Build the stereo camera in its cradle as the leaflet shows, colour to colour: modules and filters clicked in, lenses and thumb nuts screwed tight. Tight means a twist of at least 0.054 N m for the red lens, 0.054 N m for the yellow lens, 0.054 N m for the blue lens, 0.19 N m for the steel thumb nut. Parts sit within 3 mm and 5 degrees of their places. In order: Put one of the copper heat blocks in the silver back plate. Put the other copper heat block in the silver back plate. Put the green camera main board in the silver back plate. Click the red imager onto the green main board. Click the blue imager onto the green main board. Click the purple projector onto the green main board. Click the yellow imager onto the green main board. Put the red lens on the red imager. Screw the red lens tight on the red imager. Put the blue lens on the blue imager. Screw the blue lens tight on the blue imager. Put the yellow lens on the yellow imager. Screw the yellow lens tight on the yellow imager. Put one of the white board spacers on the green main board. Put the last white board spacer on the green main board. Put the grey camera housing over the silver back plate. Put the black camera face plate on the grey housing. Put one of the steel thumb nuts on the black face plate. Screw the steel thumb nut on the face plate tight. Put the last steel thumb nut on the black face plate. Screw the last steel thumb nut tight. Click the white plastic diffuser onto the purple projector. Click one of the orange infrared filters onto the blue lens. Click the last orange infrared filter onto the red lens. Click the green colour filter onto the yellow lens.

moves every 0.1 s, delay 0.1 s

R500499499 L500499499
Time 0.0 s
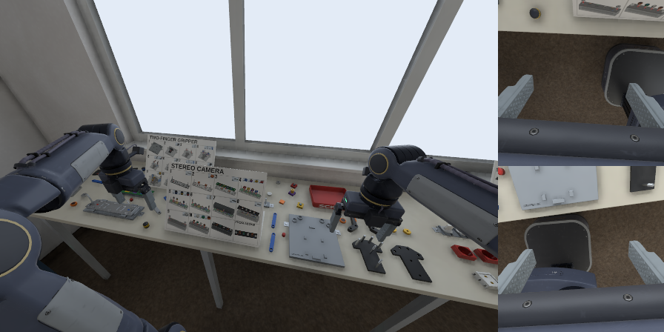C534 R572603318500600500597500476110e581541240 L409601344500600500597500476110e427542268

R500498499 L500498499
R500494499e500494500 L500494499e500494500
R500488498e500488500 L500488498e500487499
R500483498e500482499 L500482498e500482499
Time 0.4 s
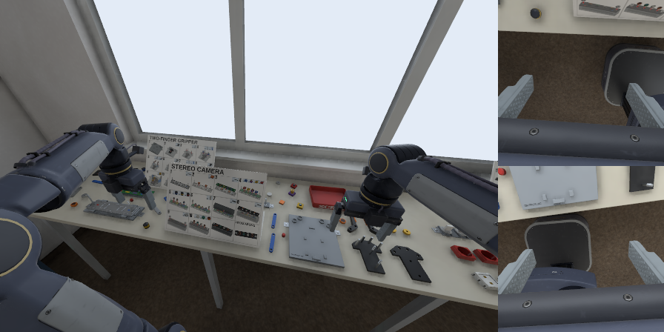C534 R572603318500600500597500476110e581541240 L409601344500600500597500476110e427542268

R501479499e500480500 L501478499e500480500
R501473499e500479500 L501473499e500479500
R500475499e500480500 L500475499e500480500
R500477499e500479500 L500477499e500480500
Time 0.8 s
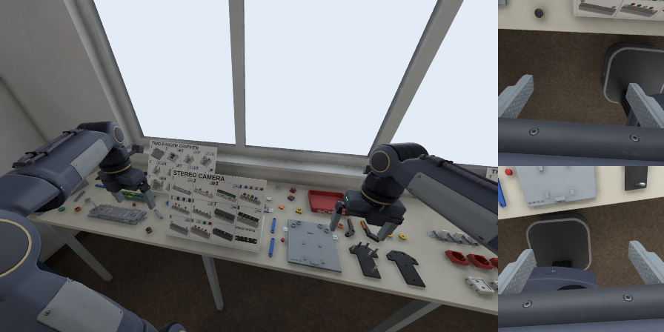C534 R573601318500600500597500476110e581541240 L409599344500600500597500476110e427542268

R500480499e500479500 L500479499e500479500
R500480499e500479500 L500479499e500479500
R500479499e500480500 L500479499e500480500
R500480498e500480500 L500480499e500480500
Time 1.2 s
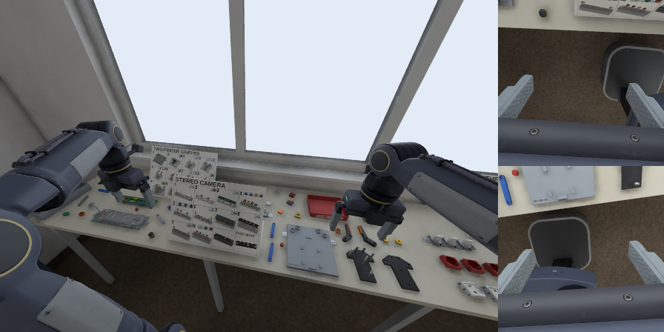C534 R572601318500600500597500476110e581541240 L409599344500600500597500476110e427542268

R500479498e500479499 L500479498e500479500
R500479499e500480500 L500479498e500479499
R500479499e500480500 L500479499e500480500
R501479499e500479500 L500479499e500479500
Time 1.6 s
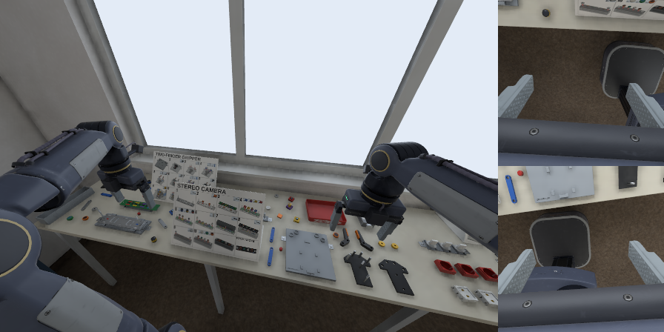C534 R572601318500600500597500476110e581541240 L409599344500600500597500476110e427542268

R500478498e500479500 L501478499e500479500
R500479498e500480500 L501478498e500479499
R500479499e500480500 L500479498e500480500
R501479499e500480500 L500479499e500480500
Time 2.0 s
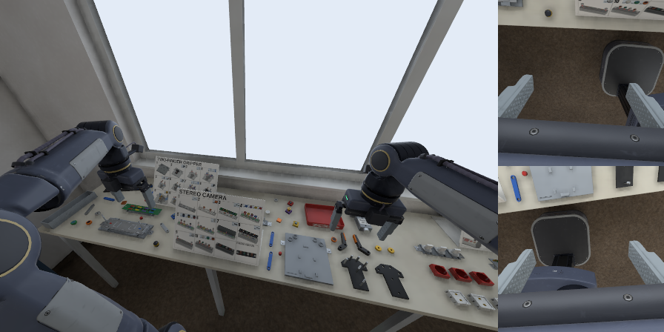C534 R572601318500600500597500476110e581541240 L409599344500600500597500476110e427542268

R500481499e500480500 L500480499e500480500
R500484498e500480500 L500484498e500480500
R500489498e500483500 L500489498e500483500
hold
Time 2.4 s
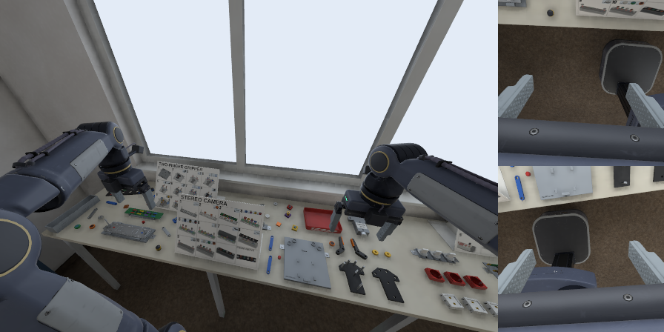C534 R572603318500600500597500476110e581541240 L409601344500600500597500476110e427542268

hold
hold
hold
hold
L510505506501500500460
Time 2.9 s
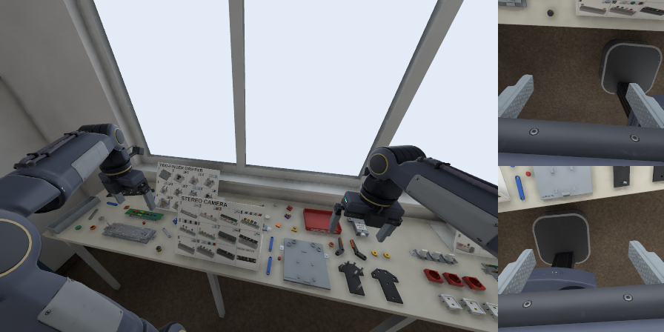C534 R572603318500600500597500476110e581541240 L409601344500600500597500476110e427542268

L520513514501500500460
L531522521500501500460
L538527524500501500460
L543531525500501500460
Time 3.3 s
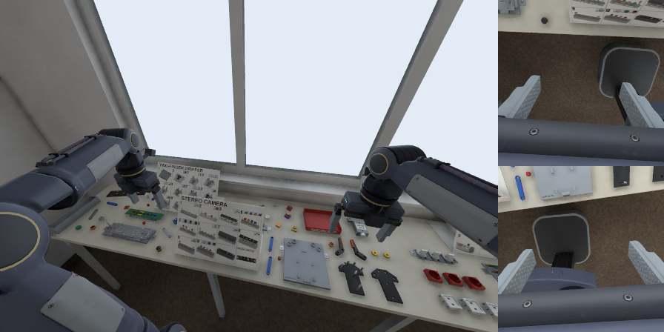C534 R572603318500600500597500476110e581541240 L419609351500600500597500475078e425543275

L545533523501501500462
L542533517501501500500
L536531512501501500500
L525524508
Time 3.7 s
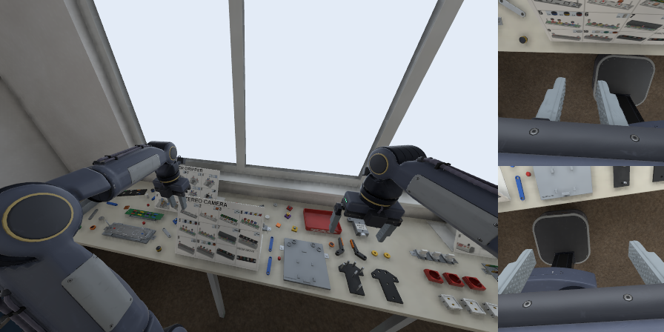C534 R572603317500600500597500476110e581541240 L438624360499600500596500474033e426546286

R500499499 L515516505500501499500
L508507503
hold
L500499499
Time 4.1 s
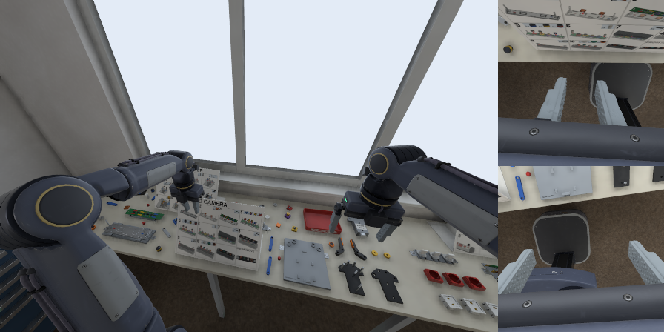C534 R572603318500600500597500476110e581541240 L444630363500600500596500473033e426548290

hold
hold
hold
L499498498
hold
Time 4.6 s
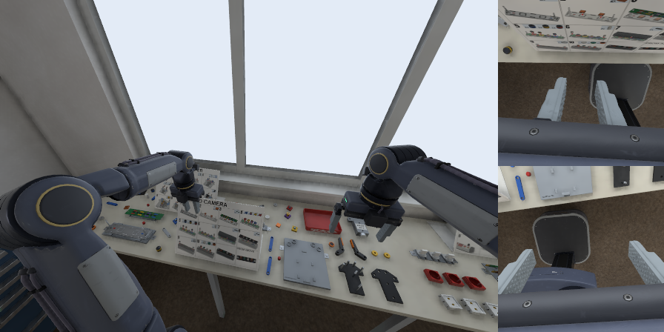C534 R572603318500600500597500476110e581541240 L443630363500600500596500473033e426548290

hold
hold
B501500499
B506497490
B516493474
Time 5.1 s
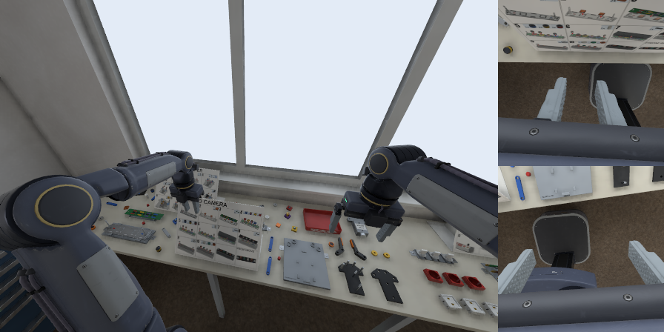C534 R573603318500600500597500476110e582541240 L444629363501600500596499473033e427548290

B526488457
L504500502500500501500 B533484445
B537482440
B537481438
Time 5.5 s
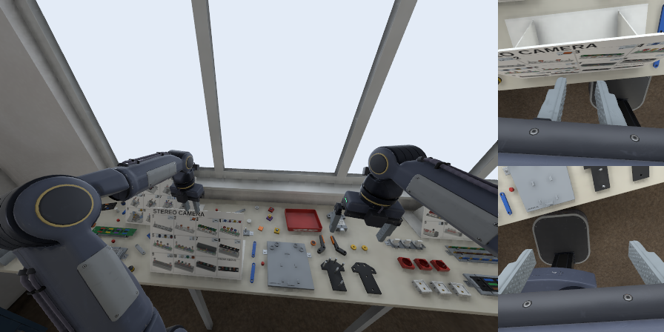C534 R573603318500600500597500476110e581541240 L444630363500600500596500473033e426547290

L500499498 B532484446
B526488457
B516493473
hold
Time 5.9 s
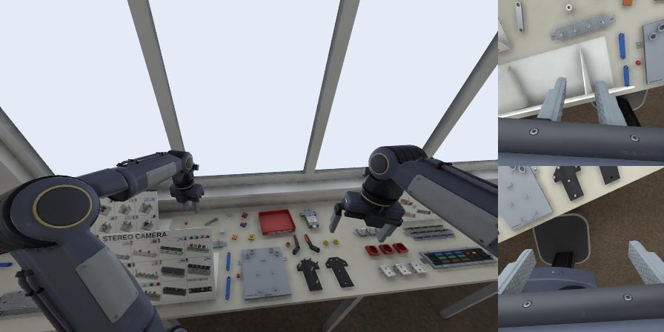C534 R572603317500600500597500476110e580541238 L443629362500600500596500473033e425547288

hold
hold
hold
hold
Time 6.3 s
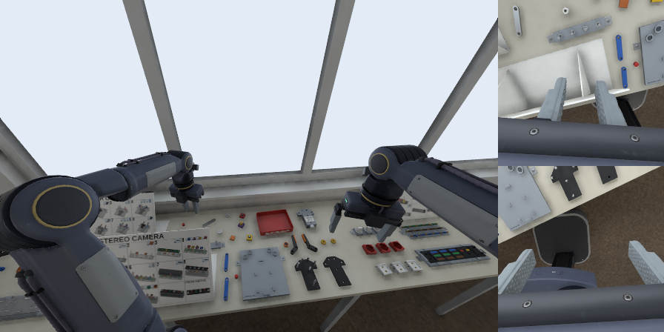C534 R572603318500600500597500476110e581541240 L443629363500600500596500473033e426547290

hold
hold
L507508503
L516519508
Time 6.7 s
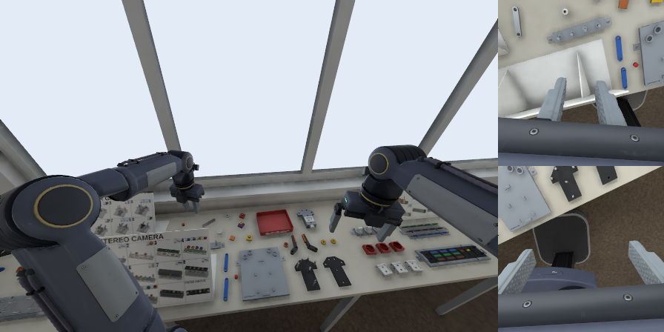C534 R572603318500600500597500476110e581541240 L444631363500600500596500473033e426548291

L524531514
L528538518
L530542520
L529543521
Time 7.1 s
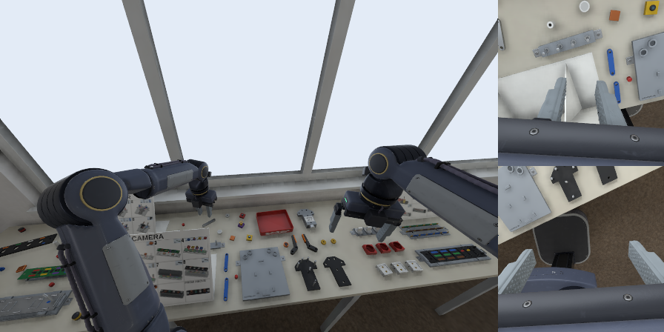C534 R572603318500600500597500476110e581541240 L456647371500600500596500473033e430554305

L529544522501501500500
L527544521
L525546517500501500500
L523548511
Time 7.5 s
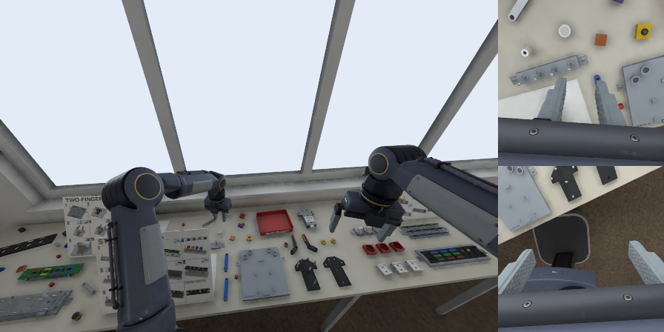C534 R572603317500600500597500476110e581541239 L468667380500600500596500472033e437567321

L520547505501501500500
L517541499
L512532497
L507521497
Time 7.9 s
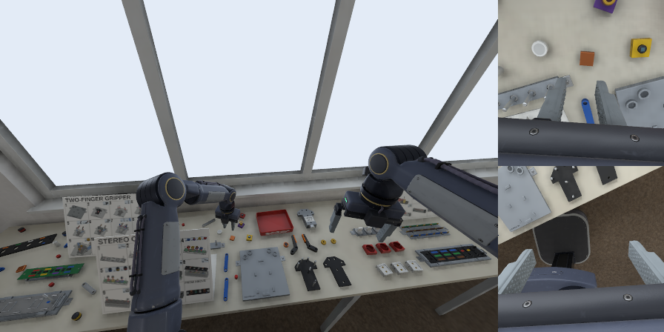C534 R572603317500600500597500476110e581541239 L476686381499600500596501471033e444576330

L502509498
L500502499
hold
L500499499
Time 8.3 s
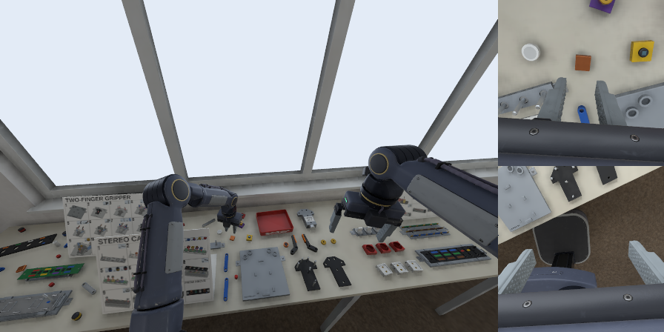C534 R572603317500600500597500476110e581541239 L477689381500600500596501471033e444578331

L500501499
L501510500e498510505
L501520502e500517509
L501530503
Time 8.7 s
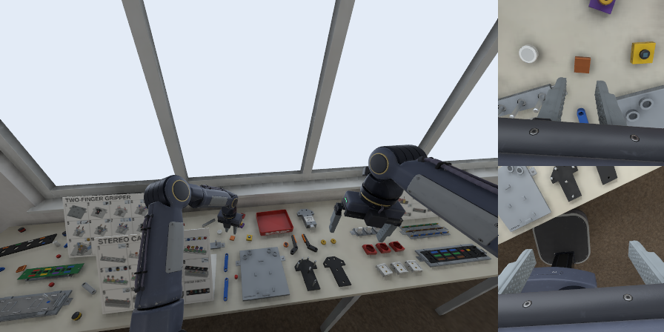C534 R572603317500600500597500476110e581541239 L477693381499600500596501471033e444581333

L502534503
L501529501
L500519500
L500508499
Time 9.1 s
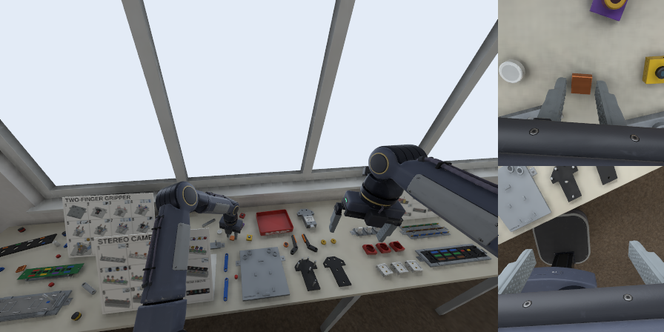C534 R572603317500600500597500476110e581541239 L477705382500600500596500471033e447590337

hold
hold
L500499499500500500466
hold
hold
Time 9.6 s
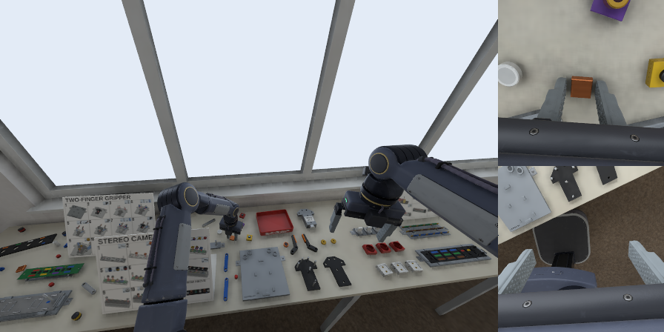C534 R572603317500600500597500476110e581541239 L477706382500600500596500471025e447590338

hold
L500497499
L500489499
L500478499
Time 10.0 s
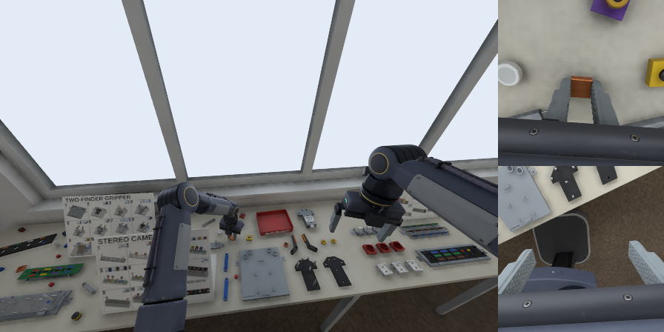C534 R572603317500600500597500476110e581541239 L477704382500600500596500471023e447589337

L500468499
L500463499
L500469499
L500480499
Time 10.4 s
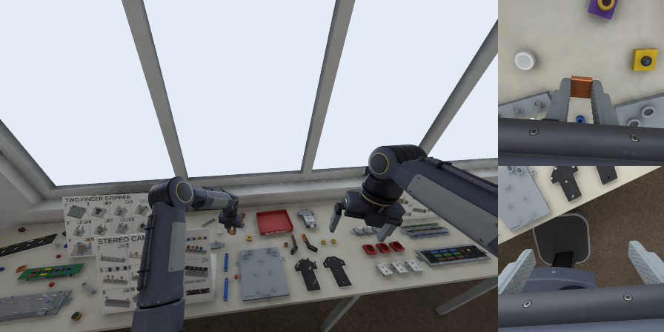C534 R572603317500600500597500476110e581541239 L477691382500600500596500471023e445580333

L500490500
hold
L500499499
hold
L499497499
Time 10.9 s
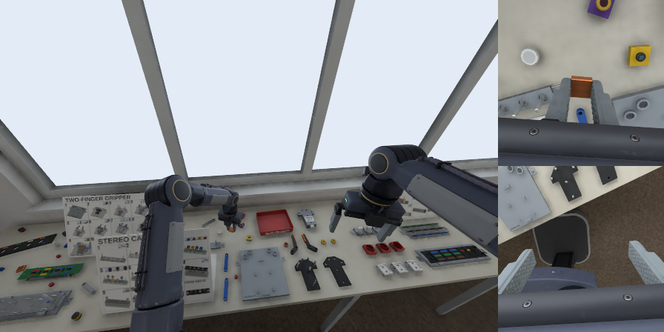C534 R572603317500600500597500476110e581541239 L477688382500600500596500471023e445579332

L498488498
L496477496
L493463493
L490454490500499500500
